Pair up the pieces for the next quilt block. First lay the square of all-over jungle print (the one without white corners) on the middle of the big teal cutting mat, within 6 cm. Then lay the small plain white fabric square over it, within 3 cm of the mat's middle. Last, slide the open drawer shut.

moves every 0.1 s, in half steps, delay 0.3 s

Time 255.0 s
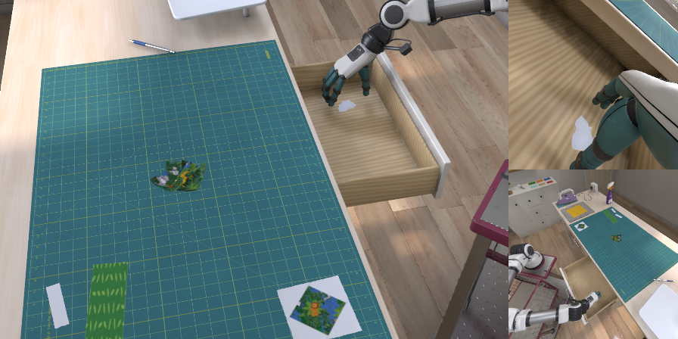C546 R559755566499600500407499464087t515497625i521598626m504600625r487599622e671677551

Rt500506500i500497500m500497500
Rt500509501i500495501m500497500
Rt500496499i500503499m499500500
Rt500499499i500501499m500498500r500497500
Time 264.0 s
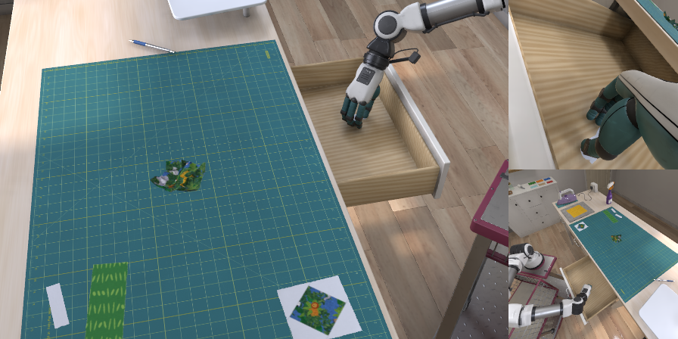C546 R566760548499600500441499419029t512524624i521567625m504568625r488568622e665672551

R521508464496472501500t508506500e492504501
R521508464496472500500t507507500
R519508465496472500500t506508499
R521510464496470500500t505508499
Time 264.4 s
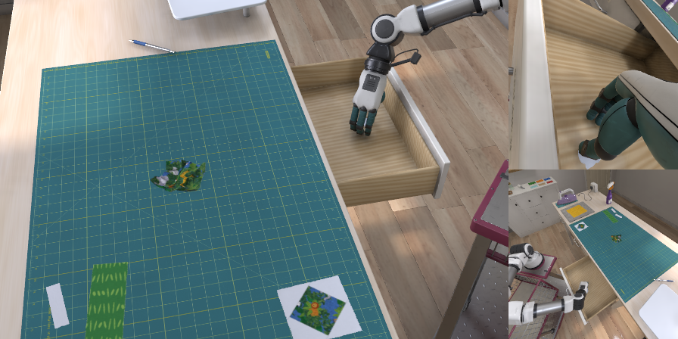C546 R570760541499600500459500409031t514521625i521567625m504568625r488568622e663669550

R521510464498470501500t504508499
R521508464498472501500t503508499
R523508464496472500500
R523508464496472500500t502507499
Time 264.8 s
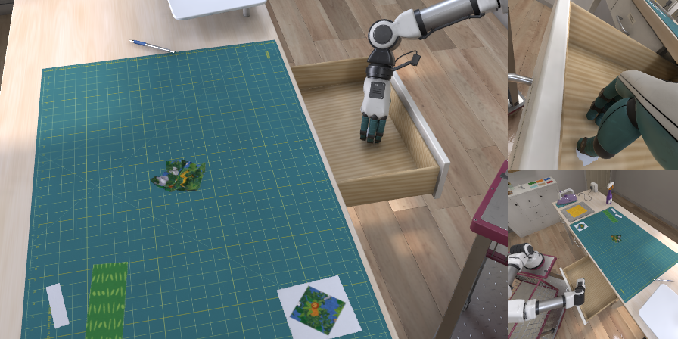C546 R573760534500600500479500402029t517524625i521567625m504568625r488568622e661669550

R523508464496470500500t501505499
R523508466496470500500
R522506468498472501500t500503499
R519506470498474501500t500502500
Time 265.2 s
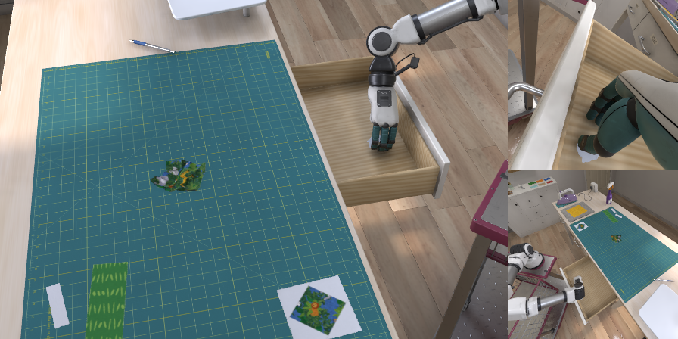C546 R577760527500600500500500400025t518527624i521567625m504568625r488568622e660668550

R517506472497478499500t499501500
R516506479497482499500t499500500
R513506484497486499500t499501500
R510506488498490501500t499502500
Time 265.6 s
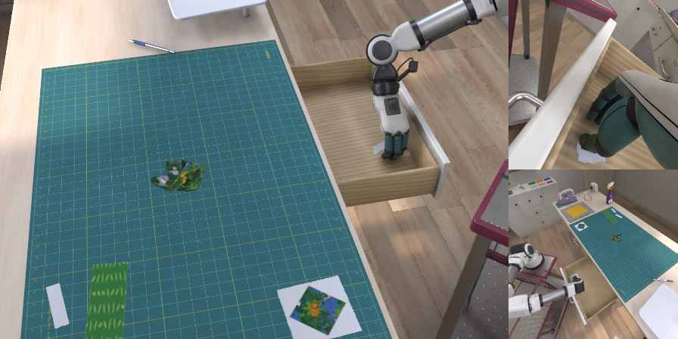C546 R581761521500600500521500402022t518530624i521566625m504567625r488568622e658668550

R507500491498494501500
R504494494
R499480503499498498500
R495468510503496497500t500499500
